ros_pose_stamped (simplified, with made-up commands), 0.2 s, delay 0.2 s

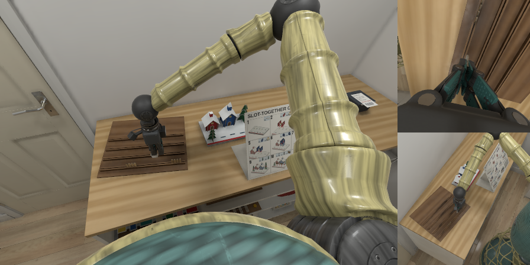R 608 -53 113, -1 1 -100, 96 -28 -1, 2. Base. Head -24 49. Camera 123 -30 741, 61 -26 -75, -40 -92 0
pose: {position: {x: 0.6077, y: -0.0531, z: 0.1129}, orientation: {x: -0.801, y: -0.598, z: 0.003, w: 0.007}}
gripper: {position: 0.0025}
base: {forward: 0.0000, left: 0.0000, turn_left: 0.000}
head: {pan: -0.411, tilt: 0.847}

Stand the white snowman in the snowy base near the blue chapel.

pose: {position: {x: 0.6122, y: -0.1413, z: 0.1333}, orientation: {x: -0.791, y: -0.611, z: 0.017, w: 0.022}}
gripper: {position: 0.0000}
base: {forward: -0.0001, left: 0.0000, turn_left: 0.000}
